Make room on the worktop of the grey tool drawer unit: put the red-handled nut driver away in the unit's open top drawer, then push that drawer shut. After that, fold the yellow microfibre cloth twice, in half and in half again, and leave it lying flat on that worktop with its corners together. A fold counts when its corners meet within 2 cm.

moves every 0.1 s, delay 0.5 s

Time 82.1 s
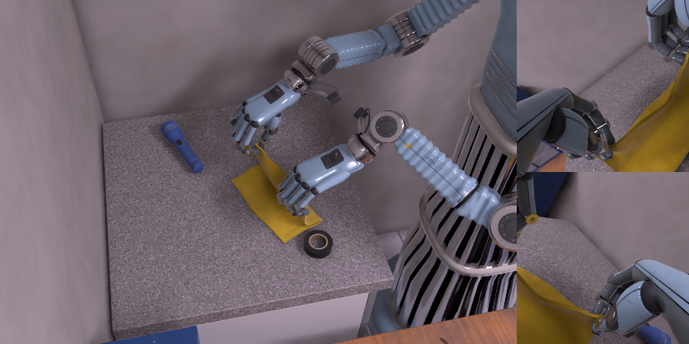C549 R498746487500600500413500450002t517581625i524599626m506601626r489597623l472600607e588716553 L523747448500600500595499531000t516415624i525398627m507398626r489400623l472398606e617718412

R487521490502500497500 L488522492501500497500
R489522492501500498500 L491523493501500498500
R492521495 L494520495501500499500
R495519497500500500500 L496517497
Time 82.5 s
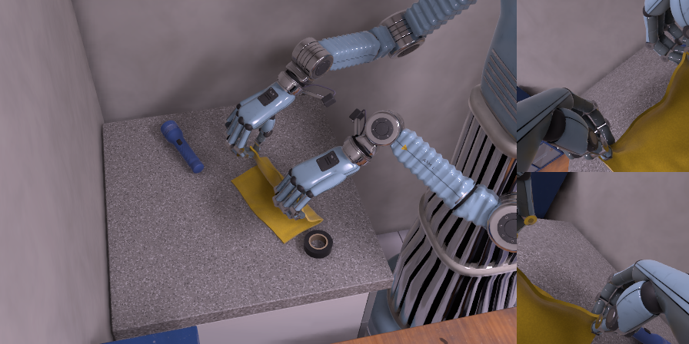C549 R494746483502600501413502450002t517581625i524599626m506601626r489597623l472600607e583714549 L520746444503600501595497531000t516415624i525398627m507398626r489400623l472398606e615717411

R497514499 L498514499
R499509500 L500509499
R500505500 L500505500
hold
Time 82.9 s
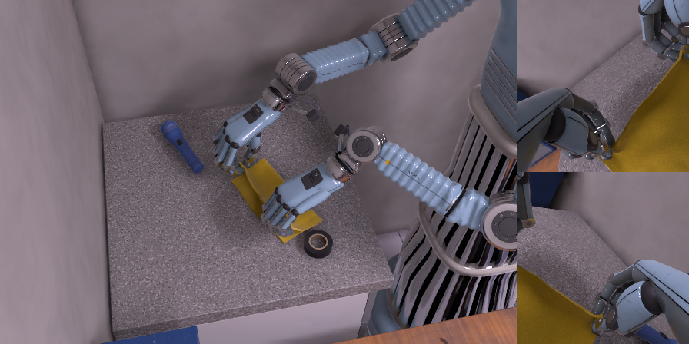C549 R489755479507600504414508450002t517581625i524599626m506601626r489597623l472600607e577711542 L515756441508600502595491531000t516415624i525398627m507398626r489400623l472398606e612715411

hold
R500500500
hold
R499499499 L500500499t501500500l500499500
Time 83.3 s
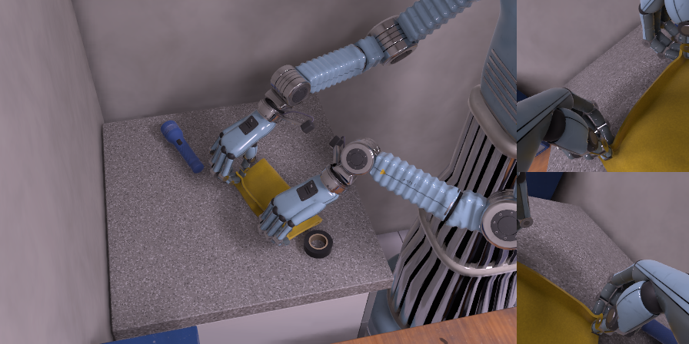C549 R487761478507600504414508450002t517581625i524599626m506601626r489597623l472600607e577711539 L514762440509600503595491531000t516415624i525398627m507398626r489400623l472398606e612716412

R498499498t500497501i500502501m500501501r500503500l500503500 L498499499t500505502i500499501m500499501r500498500l500497500
R497500498500500501500t499491503i501510501m500508501r500512500l500511500 L496499498t500511504i500493501m500493501r500491500l500490500
R496500498499500502500t500489502i501511501m500509501l501512500 L496500498499500502500t500515502i500492501m500492501r500489500l500489500
R496499497498500503500t500488501i501514500m500512500r500515500l501514500 L496500498499500504500t500513502i500491500m500491500r500489500l500490500
R496499497497500504500t500490500m500508500l500510499 L496500498499500505500t500512500i500492500m500493500r500491499l500492500
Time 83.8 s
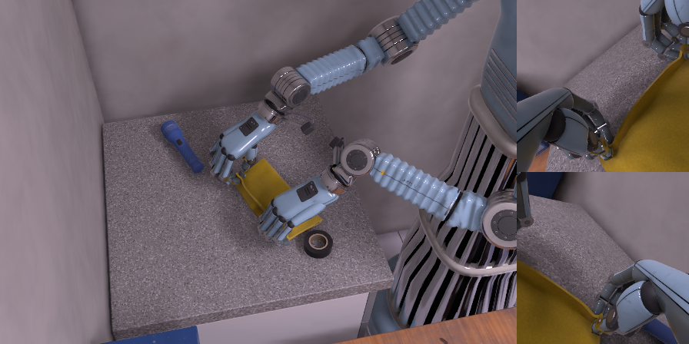C549 R487762478507600504414508450002t517581625i524599626m506601626r489597623l472600607e577711539 L514762440508600503595491531000t516415624i525398627m507398626r489400623l472398606e612716412

R497500498498500504500t500494500i500505500l500506499 L496500497498500504500t500508500
R497500498t499493501 L496500498499500502500t500505499r500497500
R495499497t500495500 L495499497t500503498
R493497496t500501498 L493497496500500501500t500500497
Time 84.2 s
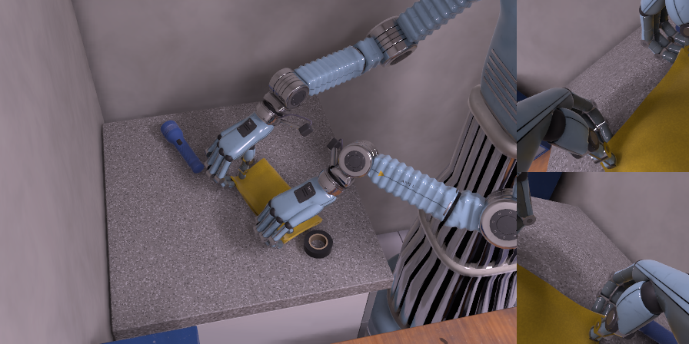C549 R485762477505600503413506450020t516572627i525608628m507609627r489608623l472611607e576711538 L512762439506600502595493531020t516427627i525391628m507391627r489391623l473388606e612716412

R494494495499500501500 L493495496t500500499
R496492497 L495492498
R498486500 L498489499500503501500
R500478502500501501500 L500484500500507501500
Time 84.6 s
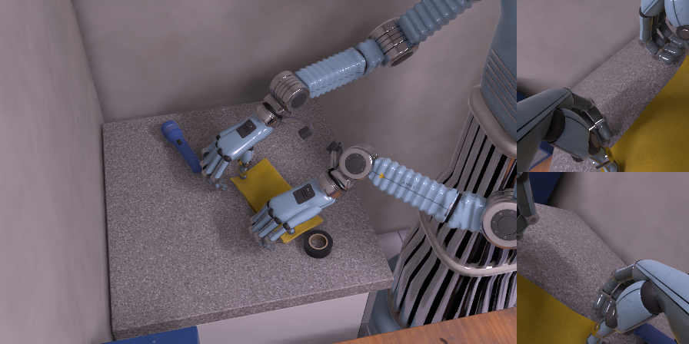C549 R483761476501600500413501450037t516561629i525615627m507615627r489616623l472619606e577711538 L510762438502600501595498531036t516437628i525385628m507385627r489384622l473382606e612716413

R503474509500502500500t500499500i500501500m500501500r500501500l500501500 L502483501500511500500t500502500m500499500l500499500
R505477519500503500500 L504484503500515500500e503488476
R505482529500505500500m500501500 L506488504500517501500i500499500m500498500r500499500l500499500
R504487538500507500500 L508492505501518502500m500499500
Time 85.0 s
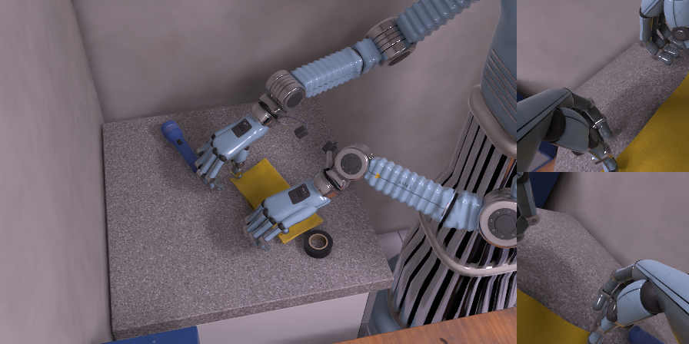C549 R481759474500600500413500450035t516563627i525615627m507615627r489616623l472619606e575710536 L507760436501600501595499530034t516436627i525385628m507385627r489384623l473382606e611715412

R504491542500508499500t500499500i500501500m500501500r500501500l500501500 L509497505501518502500t500502500m500499500l500499500
R504493543500508499500 L508500505501519502500i500499500
R503494544500509500500t500499500m500501500 L508501504502519501500t500502500i500499500m500499500r500499500l500499500
R503494543500509500500 L509501504502518502500t500502500
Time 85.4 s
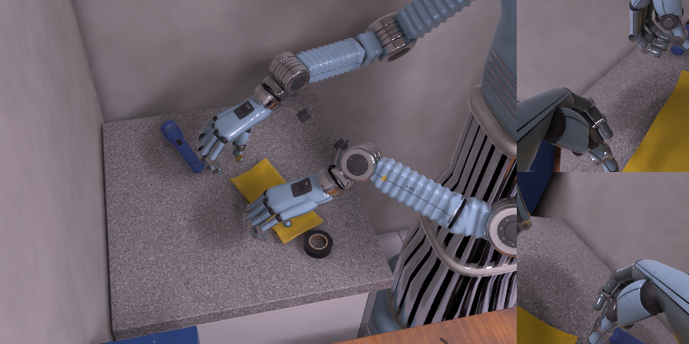C549 R482749480499600499412499453037t516563627i525616627m507616627r489617623l472619606e576710540 L508753437500600500599500512036t516437627i525385628m507385627r489384623l473381606e611712405

R503493541500508500500 L509501504502518502500t500502500i500499500m500499500r500498500l500499500
R503493539501507499500 L509501504501518502500i500499500r500499500
R502494532501506499500 L508501504501518502500t500502500i500498500m500498500r500499500l500499500
R502497522500505500500 L508502505502518501500i500499500
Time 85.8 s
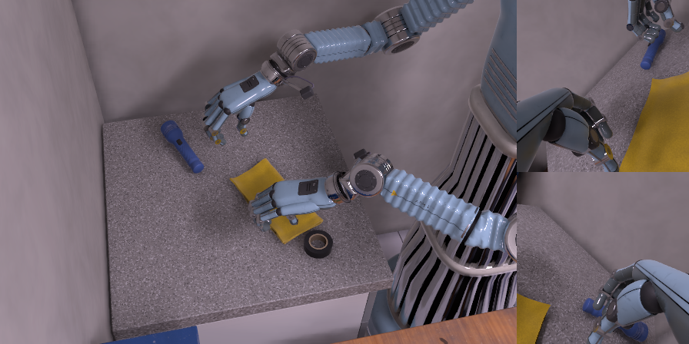C549 R484744498499600499407499464038t516562627i525616627m507616627r489617623l472620606e581712551 L511752440497600501599503484037t516437627i525384627m507384627r489383623l473380606e615707395

R501498513500503500500 L508501504502518501500t500502500i500499500r500499500l500498500
L509501503501518502500t500502500
R500500501 L507501501501517502500
L506501501501516501500
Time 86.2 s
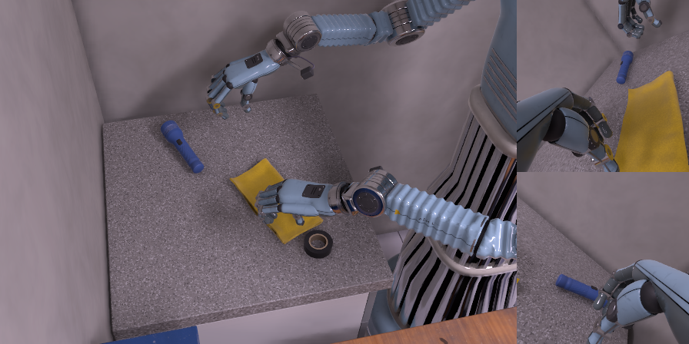C549 R485742515500600499403499476039t516562627i525617627m507617627r489617623l472620606e586712560 L515752442495600504590506457039t516438627i525383627m507383627r489381623l473379606e615699386

L506500503501514501500
L505500503501510501500
L503500502501505501500
hold
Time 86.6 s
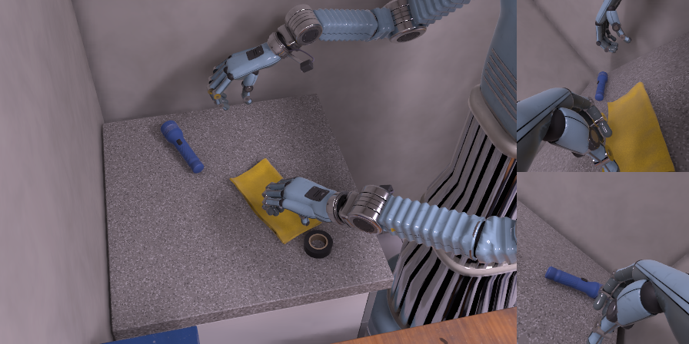C549 R485741520500600499402500479039t516562627i525617627m507617627r489617623l472620606e588712562 L518753444493600507575509435042t516440627i525382627m507381627r489381623l473377606e610687380

hold
hold
R503502493500498500500t500497500i500503500m500503500r500503500l500503500
R506505484500495500500t500495500i500505500m500505500r500505500l500505500
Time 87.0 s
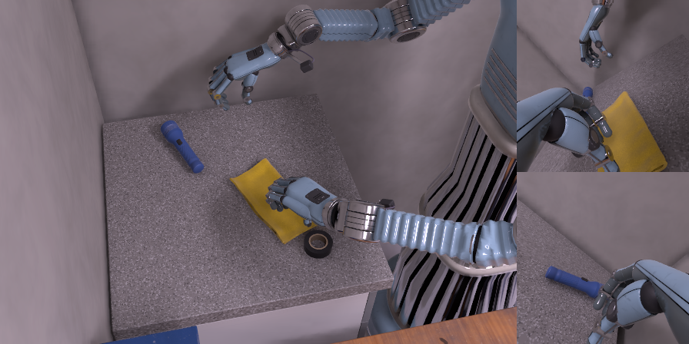C549 R485741520500600499402500479039t516562627i525617627m507617627r489617623l472620606e588712562 L520753445493599509562512422042t516440627i525382627m507381627r489381623l473377606e610689382

R510509473500492500500
R514513463500489500500t500494500i500505500m500505500r500505500l500505500
R516516457500487500500
R516516454500486500500t500495500i500503500m500503500r500504500l500503500
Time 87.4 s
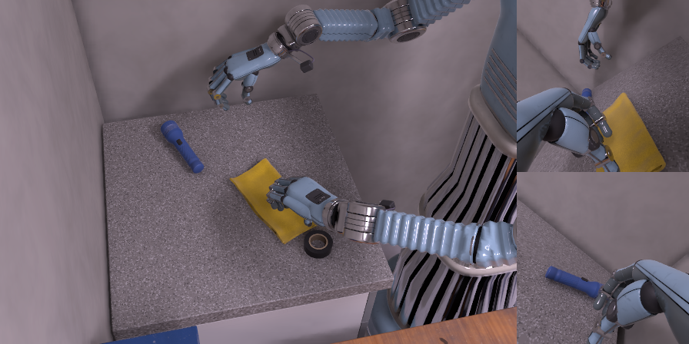C549 R485741520500600500402500479039t516562627i525617627m507617627r489617623l472620606e588712562 L521753445493599510562512422042t516440627i525382627m507381627r489381623l473377606e610690382

R515516455500486500500m500502500
R513517458500488500500
R508518465499491500500
R503519473499493500500
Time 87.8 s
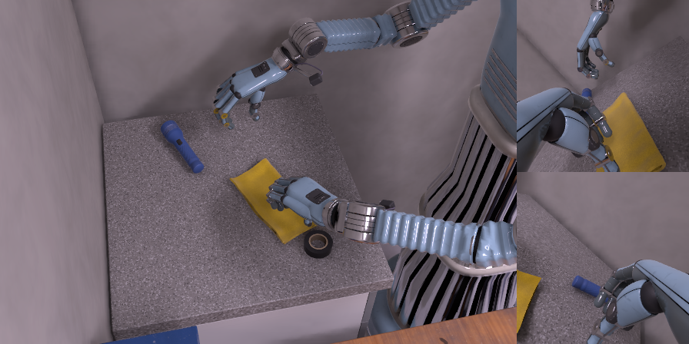C549 R490746506500600500406500466049t516557627i525623628m507623627r489623623l472626606e588714560 L521753445493599510562512422042t516440627i525382627m507381627r489381623l473377606e610690382

R498519483
R494517490
R494511495
R496506498
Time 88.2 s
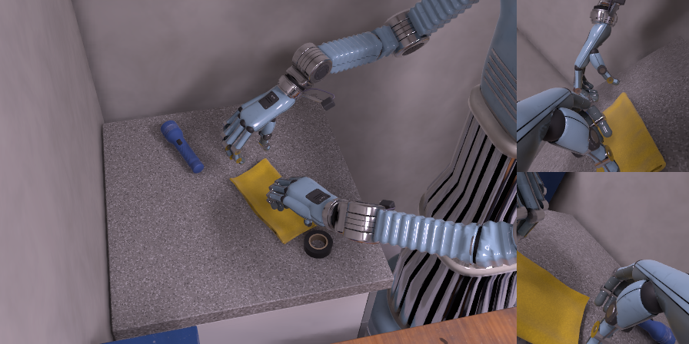C549 R496753487500600500414500448054t516554628i525624627m507625627r489626623l472628606e588716554 L521753445493599510562512422042t516440627i525382627m507381627r489381623l473377606e610690382

R498502501
R500501505
R500500509t500498500
R499500512i499501500
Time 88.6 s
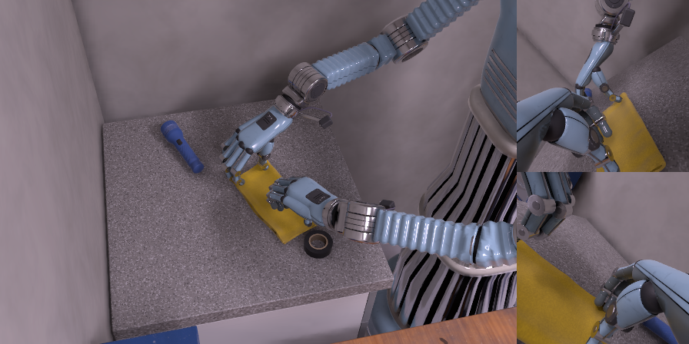C549 R495761480500600500417500444054t516554628i525625627m507625627r489626623l472628606e586716548 L521753445493599510562512422042t516440627i525382627m507381627r489381623l473377606e610690382

R499500513t500498500 L500499502
R500500513t500498500 L500499503
R500500510 L500500506
R500499506 L500500508
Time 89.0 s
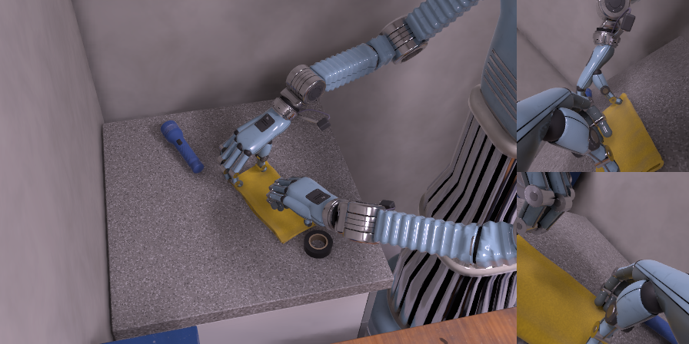C549 R494762481500600499417500445054t516554628i525625627m507625627r489626623l472628606e585716547 L521753445493599510562512422042t516440627i525382627m507381627r489381623l473377606e610690382

R500495503 L500500509e494496501
R500490502r500496500l500496500 L500499510
R500483505500501500500t500503500i500498500m500499500r500494500l500495500 L500499510
R499478510500503500500t500505500i500497500m500498500 L500500509
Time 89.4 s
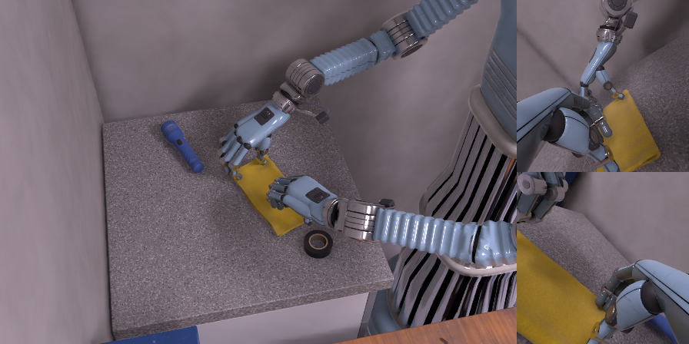C549 R494762486500600499417500445056t516552628i524625627m507625627r489626623l472628606e586715551 L521753446493599510562512422042t516440627i525382627m507381627r489381623l473377606e610690382

R497478519500506500500t500506500i500496500 L500500507
R495481528500508500500t501500500i501500500m500499500r500498500l500498500 L500499505
R494484533500510500500t500502500i500498500m500498500r500500499l501500500
R494486537500511500500t500504499i500496500m500495500r500498500l500498500
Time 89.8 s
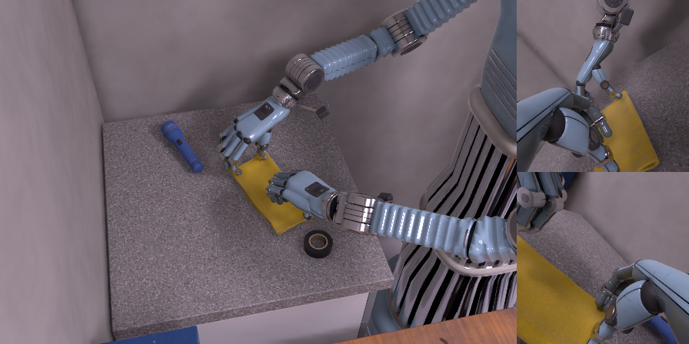C549 R494759488500600500417500445057t516552628i524625627m507625627r489624623l472626606e586715553 L520753450493599510562512422042t516440627i525382627m507381627r489381623l473377606e608689383

R494487538500512500500
R494487538500512499500t500501500i500499500m500499500l500498500
R494487536500511499500t500503500i500497500m500498500
R494489532501509500500t499500500i500498500
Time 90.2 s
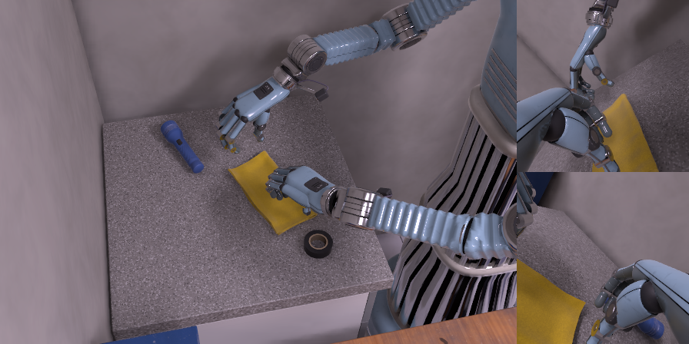C549 R492750498499600499412499453051t516556628i525623627m507624627r489620623l472623606e587714557 L520753452493599510562512422042t516440627i525382627m507381627r489381623l473377606e607688384

R496492524501507500500t500501500
R498494514500505500500
R500497507
R500499502
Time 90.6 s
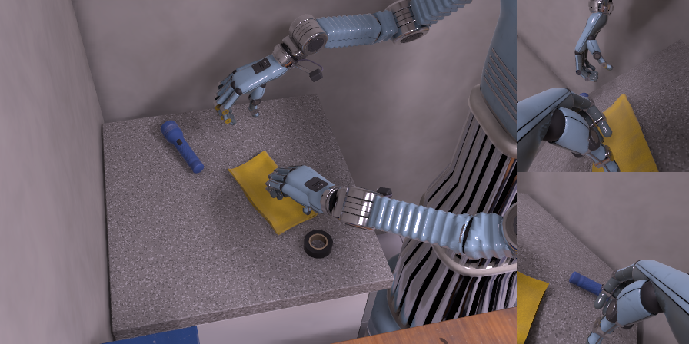C549 R489744514500600499405499470043t516560627i524619627m507620627r489618623l472621606e589713563 L520753453493599510562512422042t516440627i525382627m507381627r489381623l473377606e607688384

hold
hold
L500503500500501500500
L499507500
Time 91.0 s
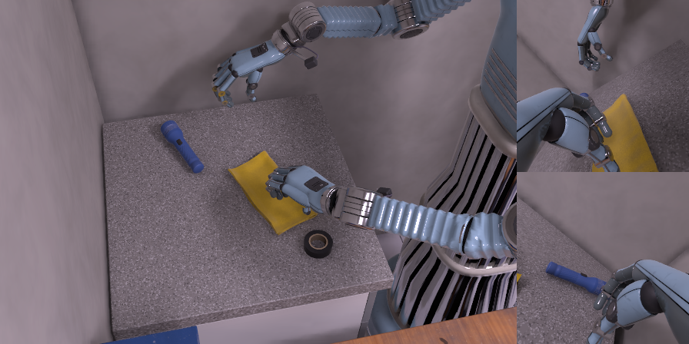C549 R488741523500600499402500479040t516561627i524617627m507618627r489618623l472621606e590712566 L520753453493599510562512422042t516440627i525382627m507381627r489381623l473377606e607688384

L498512498500501500500
L497516496500502500500
L497518496
L497517496500501500500
L499513497
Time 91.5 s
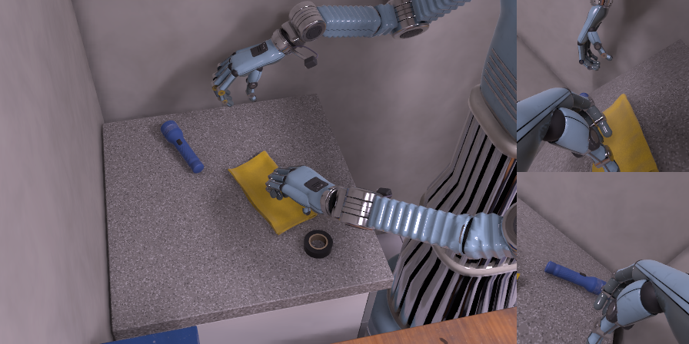C549 R488741523500600499402500479040t516561627i524617627m507618627r489618623l472621606e590712566 L520753452493599510561512422042t516440627i525382627m507381627r489381623l473377606e607689384

L499509498499501500500t500497500i500504500m500504500r500504500l500505500
Lt500498500i500501500m500501500r500506500l500507500
L500501500499500499500t500495500i500503500m500501500
L501501500498500499500t500494500i500503500m500501500r500504500l500504500
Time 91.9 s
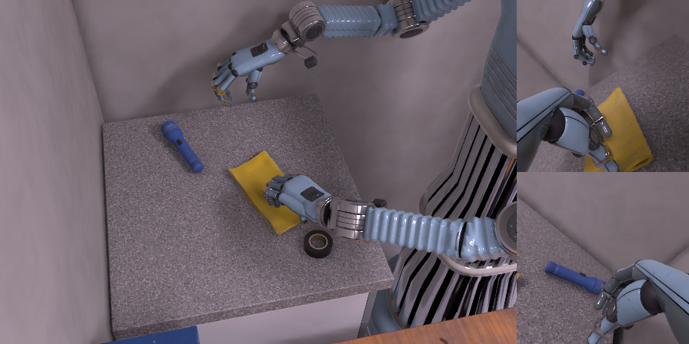C549 R488741523500600499402500479040t516561627i524617627m507618627r489618623l472621606e590712566 L519760451493599510559512421042t516440627i525382627m507381627r489381623l473377606e607694388

L500501500498500499500
L500501500498500499500t500493499i500507500m500506500r500503500l500503500
L500501500r500505500l499505500
L500501500498500499500t500495499i500506500m500505500r500505500
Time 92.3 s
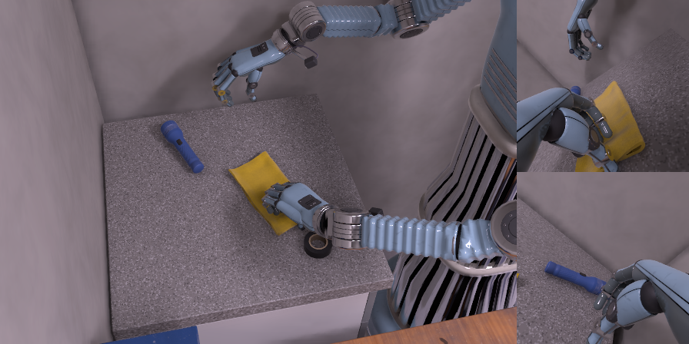C549 R488741523500600499402500479040t516561627i524617627m507618627r489618623l472621606e590712566 L518764450493599510558512420039t516438627i525383627m507383627r489384623l473381606e606697391

L500502500498500498500t500496499i500504500m500504500r500505500l500505500
Li500504500
L500501500499500499500t500497499m500503500r500503500
L500497501t500498501i499503500l500502500
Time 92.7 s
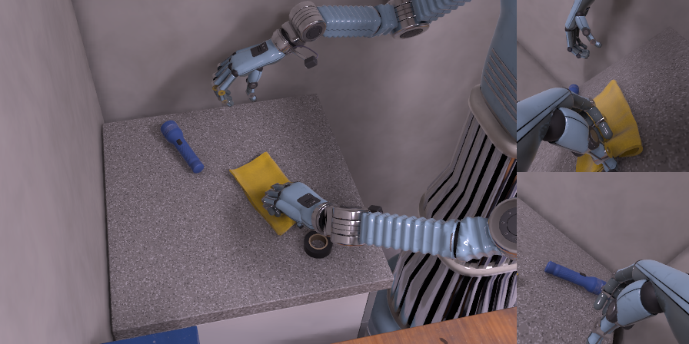C549 R488741523500600499402500479040t516561627i524617627m507618627r489618623l472621606e590712566 L518764450495600507559509419031t516432627i525386627m507385627r489388623l473385606e605696391

L499492503499500499500t500498501
L497482506499500499500t500498501m500501500r500501500
L494474510i500502500r500501500l500501500e488479494
L491472515498500499500t500496497i500506499m500506500r500506500l500505500e482476498
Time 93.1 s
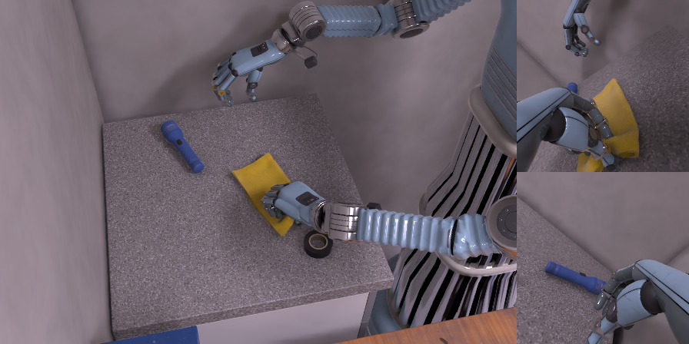C549 R488741524500600499402500479040t516561627i524617627m507618627r489618623l472621606e590712566 L518764451496600506559507419020t516427626i525392627m507390627r489394623l473391606e604694391

L488474520497500497500
L485479525495500496500
L483484528495500496500t500498499
L483492528495500497500l500501500
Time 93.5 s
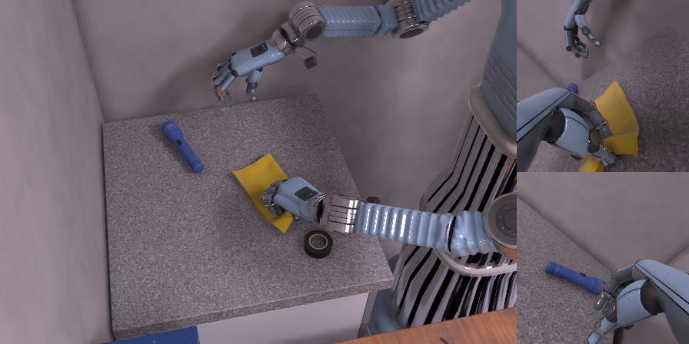C549 R488741523500600499402500479040t516561627i524617627m507618627r489618623l472621606e590712566 L517760452498600504559505419014t517424627i524394627m507392627r489395623l473393606e602691389

L483501527495500497500t500497500
L483509527496500497500l500501500
L484516526496500497500
L486520523496500498500t500497499i500503500r500501500l500501500
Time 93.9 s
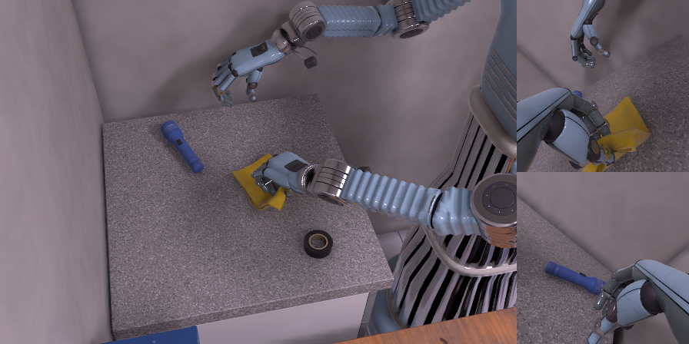C549 R488741523500600499402500479040t516561627i524617627m507618627r489618623l472621606e590712566 L512749460501600499559499419008t516422625i524398627m507397627r489401623l473398606e593681392

L488521520496500499500
L491517514497500499500
L495512509498500500500t500497499
L498506504m499502499
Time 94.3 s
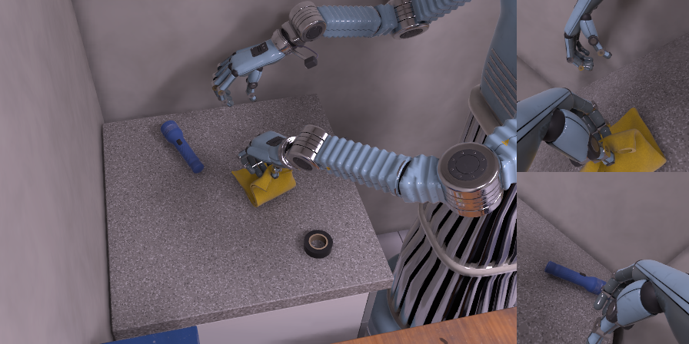C549 R488741523500600499402500479040t516561627i524617627m507618627r489618623l472621606e590712566 L505749472507599493559490420008t516422626i524398627m507397627r489401623l473398606e582679405

hold
Lm500502500
hold
L500500500
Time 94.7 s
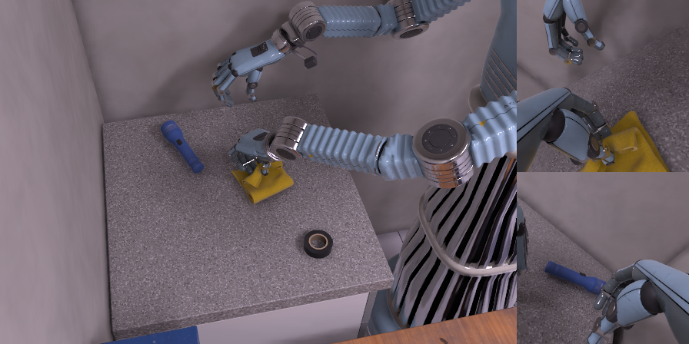C549 R488741524500600499402500479040t516561627i524617627m507618627r489618623l472621606e590712566 L500757480511599487558483420007t516422626i525398627m507397627r489402623l473399606e577682422

L498500502t500499500i500501500m499500500r500498500l500498500
L496499504502500501500t500504501i500497500m500496500r500493500l500493500
L496499506504500502500t500510502i500489500m500489500r500485500l500487501
L496500506505500504500t500510502i500494500m500495500r500491500l500491500
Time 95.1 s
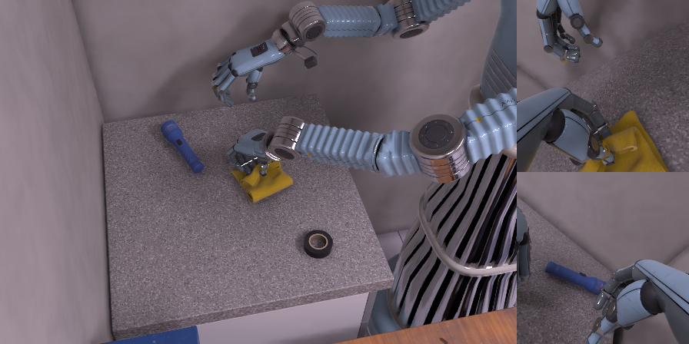C549 R488741523500600499402500479040t516561627i524617627m507618627r489618623l472621606e590712566 L499759481511599486558483420007t516422626i525398627m506398627r489402623l473399606e577683424

L496500506505500505500t500514500i500485500m500487500r500487500l500487499
L495500506505500504500t500509500i500490500r500490500l500489499
L496500506504500503500
L496500506503500502500t500503499i500498500
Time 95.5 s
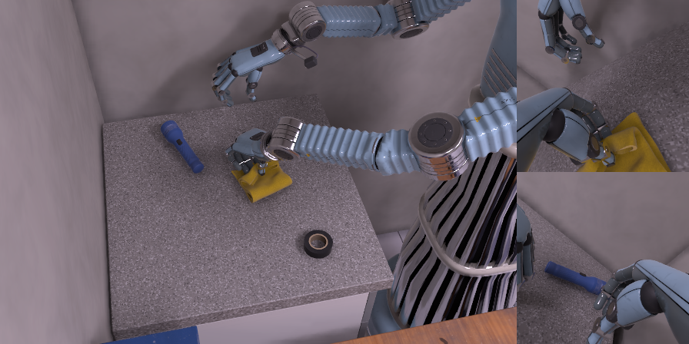C549 R488741523500600499402500479040t516561627i524617627m507618627r489618623l472621606e590712566 L498759482510599488558485420011t516424626i525397627m506396627r489398623l473395606e577683426

L495500508502499502500t500501498
L493500511502498502500
L491498514502497502500
L491496513501496501500
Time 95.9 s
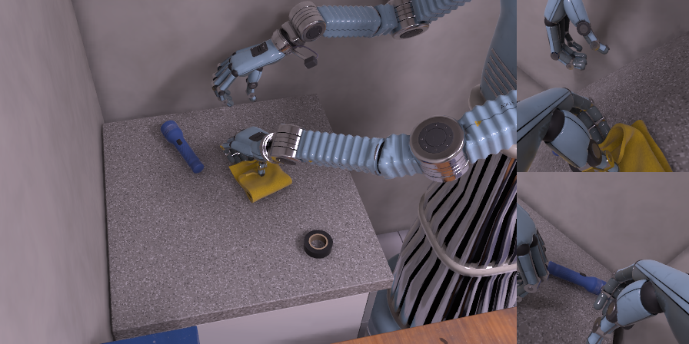C549 R488741523500600499402500479040t516561627i524617627m507618627r489618623l472621606e590712566 L496759485504600496559494419041t516439629i525382627m506382627r489382623l473379606e578686427

L493490508500496501500
L496484503500495500500e495489486
L500480496500495500500e496485473
L504478492500495500500
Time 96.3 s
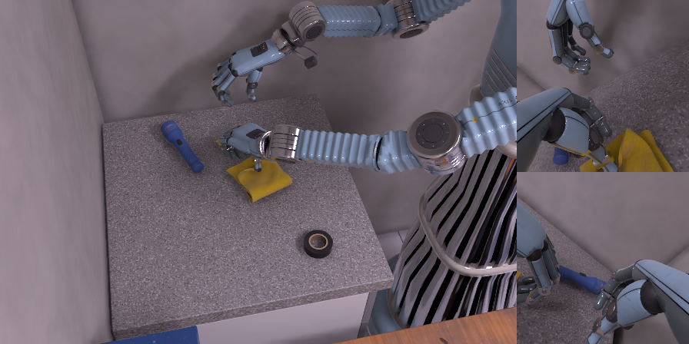C549 R488741523500600499402500479040t516561627i524617627m507618627r489618623l472621606e590712566 L493759490501600499560499420044t516441627i525381627m507381627r489381623l473377606e578688432

L504481492500496500500
L504488494
L502494498501499500500
L501498499
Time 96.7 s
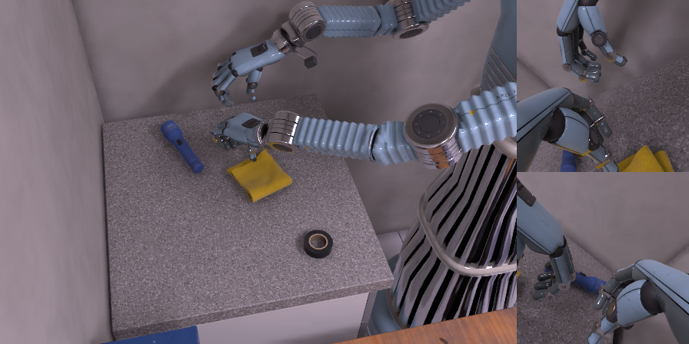C549 R488741524500600499402500479040t516561627i524617627m507618627r489618623l472621606e590712566 L490754493501600500566499425043t516440627i525381627m507381627r489380623l473377606e576685433

hold
hold
L506501499500501500500t500506500i500495500m500495500r500495500l500495500
L512504496500502500500m500494500r500494500l500494500
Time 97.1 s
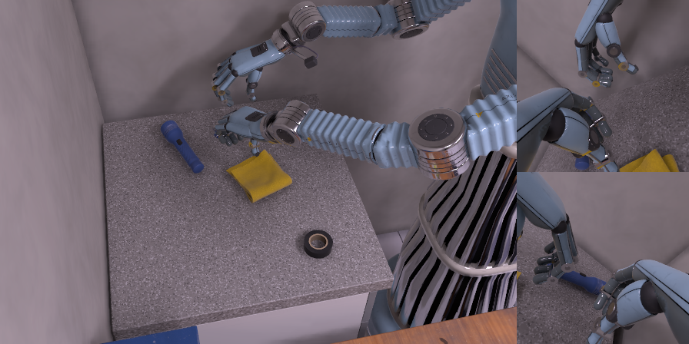C549 R488741523500600499402500479040t516561627i524617627m507618627r489618623l472621606e590712566 L492747490500600500569500428043t516440627i525381627m507381627r489380623l473377606e575679423

L520508492500504500500t500510501i500491500m500491500r500491500l500493500
L527512491500506500500i500494500l500494500
L529515491500506499500t500505500
L526517492500505499500m500499500
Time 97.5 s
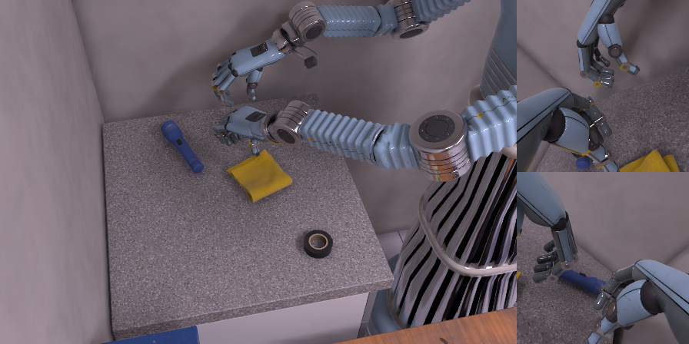C549 R488741523500600499402500479040t516561627i524617627m507618627r489618623l472621606e590712566 L492747490500600500570500428043t516440627i525381627m507381627r489380623l473377606e575679422

L517518495
L508517498500501500500
L503512499
L501507499
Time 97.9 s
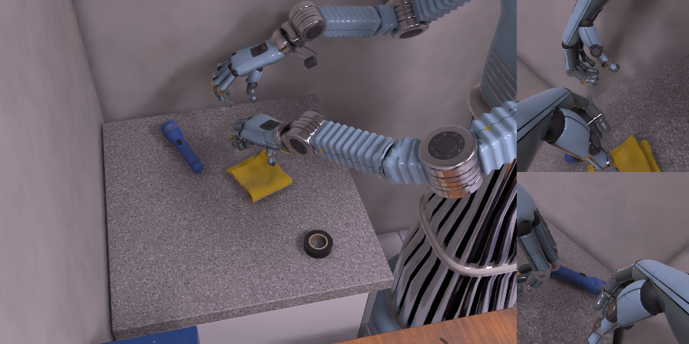C549 R488741523500600499402500479040t516561627i524617627m507618627r489618623l472621606e590712566 L501751487500600500565500424062t516450628i525372628m507372627r489371623l473369606e578680414

L501498500
L501491499t500503500i500498500m500498500r500497500l499498500e497491496
L502482497e496484490
L503475494500498500500t500506500i500494500m500494500r500494500l500495500
